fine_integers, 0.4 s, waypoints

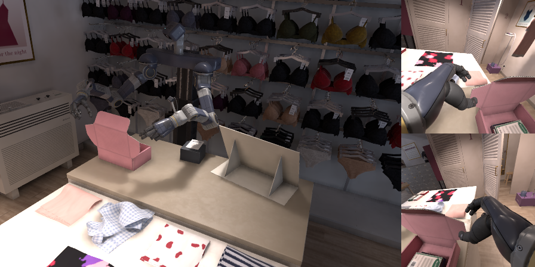R 686 -197 236, 22 74 -64, 97 -15 17, 52, tips 15 13 124, 24 80 125, 6 80 125, -9 40 66, -22 39 59. L 697 206 234, 20 -75 -63, -98 -12 -17, 52, tips 15 -14 124, 24 -80 125, 6 -81 125, -10 -40 66, -21 -39 59. Base. Camera 1718 935 820, -83 -36 -41, -43 90 7
68572,-19706,23559,-18365,-17135,-10225,5248,1533,1294,12431,2389,8036,12520,637,8048,12515,-947,4043,6610,-2154,3891,5928,69698,20600,23439,18014,-17252,10200,5180,1484,-1368,12427,2364,-8042,12529,630,-8054,12512,-978,-3997,6637,-2082,-3917,5925,0,0,0

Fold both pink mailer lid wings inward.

69932,-16946,21114,-18355,-17145,-10210,3691,1541,2219,12387,2338,7492,12522,634,7497,12466,-976,3977,6592,-2098,3892,5871,70930,17620,20971,18006,-17249,10174,3723,1540,-2185,12383,2362,-7498,12531,627,-7504,12462,-979,-3999,6631,-2067,-3885,5963,-75,14,1
